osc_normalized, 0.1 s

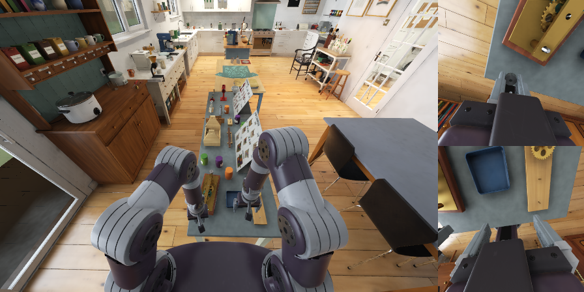R 325 -131 134, 0 0 -100, 0 -100 0, 94. L 299 101 60, -1 1 -100, 14 -99 -1, 25. Base. Camera 24 0 861, 72 0 -70, 0 -100 0

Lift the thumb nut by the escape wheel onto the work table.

[0.000, 0.000, 0.000, 0.000, 0.000, 0.000, -1.00, -0.001, 0.003, -0.037, -0.007, -0.005, -0.106, 0.57, 0.000, 0.000, 0.000]
